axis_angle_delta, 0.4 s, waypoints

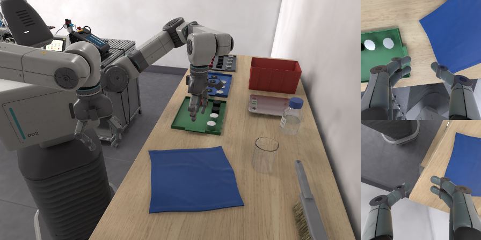R 471 104 159, 4 4 -100, 25 97 5, 39, tips 0 -29 145, 12 27 146, -12 27 146. L 432 445 129, 1 -1 -100, 57 -82 2, 40, tips 0 29 145, 12 -28 147, -12 -28 147. Camera 1060 -4 602, -72 43 -55, 52 86 0

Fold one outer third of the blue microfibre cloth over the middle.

right position: -1.5 6.2 -0.8; rotation: -0.01 -0.16 0.99 27.2; gripper: 4.0; thumb: 0.0 0.0 0.0; index: 0.0 0.0 0.0; middle: 0.0 0.0 0.0
left position: 4.2 0.8 -2.3; rotation: -0.04 -0.02 1.00 28.9; gripper: 4.0; thumb: 0.0 -0.1 0.0; index: 0.0 0.0 0.0; middle: 0.0 0.0 0.0
